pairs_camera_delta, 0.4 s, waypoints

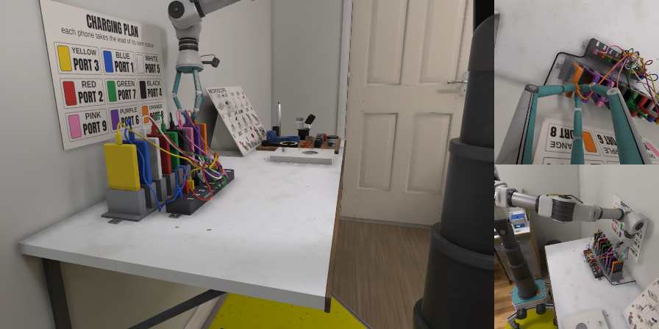R -171 -145 1006, 4 100 7, -40 8 -91, 0, tips 0 -7 195, 3 5 198, -3 5 198. Base. Camera 286, -2 -97 -25

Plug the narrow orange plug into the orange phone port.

position x=+4 y=+3 z=+3 rotation rx=-5.6 ry=-1.7 rz=+6.8 grip=+66 thumb thumb_x=+0 thumb_y=+32 thumb_z=-15 index index_x=-44 index_y=-29 index_z=-31 middle middle_x=+43 middle_y=-29 middle_z=-31 | base forward=+0 left=+0 turn_left=+0.0
